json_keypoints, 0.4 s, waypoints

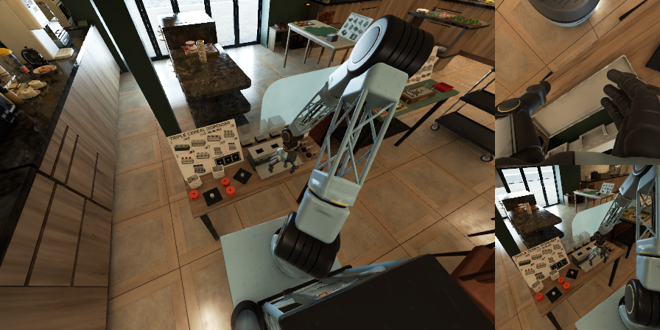R 516 -201 94, -4 4 -100, 54 84 2, 100, tips 0 -62 176, 30 60 178, 0 60 178, -30 60 178. Base. Camera 10 181 938, 57 -18 -80, -30 -96 0
{"arm": {"points": [520.5, -206.4, 213.6, 483.9, -251.5, 92.8, 548.7, -151.0, 94.8], "thumb": [0.0, -62.5, 175.8], "index": [30.3, 60.4, 177.8], "middle": [0.0, 60.4, 178.1], "ring": [-30.3, 60.3, 177.8]}, "base": [0.0, 0.0, 0.000]}

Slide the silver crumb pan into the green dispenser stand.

{"arm": {"points": [508.4, -227.6, 190.8, 498.5, -285.7, 70.2, 513.2, -166.2, 71.5], "thumb": [0.0, -62.9, 175.8], "index": [30.3, 60.8, 177.8], "middle": [0.0, 60.8, 178.1], "ring": [-30.3, 60.7, 177.8]}}
